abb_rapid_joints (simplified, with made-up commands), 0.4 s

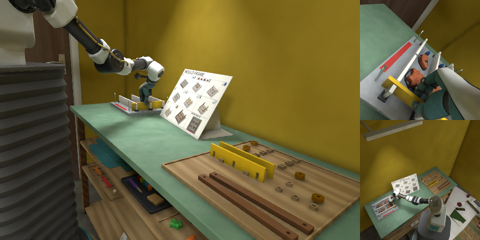R joints 46 9 48 39 -72 -64, 633 -225 843, 5 -1 -100, 61 79 3, 4, tips 15 36 124, 24 55 125, 5 54 125, -10 43 56, -21 38 56. Torso joints 395. Base. Camera -614 -791 1126, 93 26 -27, 28 -96 5
MoveAbsJ [46.3,9.2,47.6,39.5,-72.0,-63.8], v10, fine, tool0;
g_MoveTo 3.8;
Set_thumb [15.4,36.0,124.3];
Set_index [24.5,55.2,125.4];
Set_middle [5.4,54.4,125.4];
Set_ring [-9.8,43.0,56.4];
Set_little [-21.1,37.8,56.4];
Set_torso [395.2];
Set_base [0.0,0.0,0.0];

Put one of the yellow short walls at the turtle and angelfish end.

MoveAbsJ [46.3,9.2,47.4,39.4,-71.9,-63.9], v10, fine, tool0;
g_MoveTo 18.6;
Set_thumb [15.2,28.9,124.4];
Set_index [24.4,62.8,125.8];
Set_middle [5.4,63.0,125.6];
Set_ring [-9.9,43.1,60.3];
Set_little [-21.2,38.3,57.3];
Set_base [0.1,0.0,0.0];
